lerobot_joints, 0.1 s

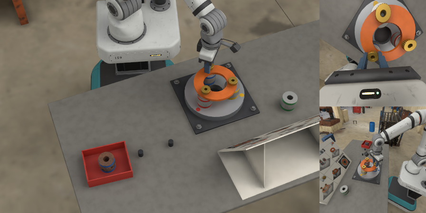R joints -40 12 107 0 61 156, 418 294 106, 0 0 -100, 90 -44 0, 30. Torso joints 353. Camera 1563 77 1559, -56 2 -83, 7 100 -2
{"j1.pos": -39.5, "j2.pos": 12.3, "j3.pos": 107.1, "j4.pos": -0.2, "j5.pos": 60.7, "j6.pos": 156.0, "grip.pos": 27, "t1.pos": 353.3}

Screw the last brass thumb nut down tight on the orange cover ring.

{"j1.pos": -39.7, "j2.pos": 12.0, "j3.pos": 106.8, "j4.pos": -0.4, "j5.pos": 61.0, "j6.pos": 156.3, "grip.pos": 0, "t1.pos": 353.7}
